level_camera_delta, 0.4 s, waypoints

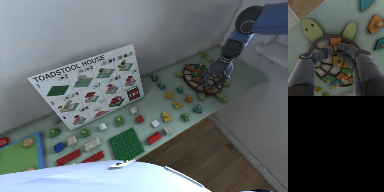R 379 570 479, 0 100 -1, -100 0 9, 13, tips 0 -21 177, 15 14 177, -15 14 177. Base. Camera 614, 0 82 58, 100 1 0

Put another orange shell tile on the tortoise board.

R500498500500500500501t500501499i500503500m500501500
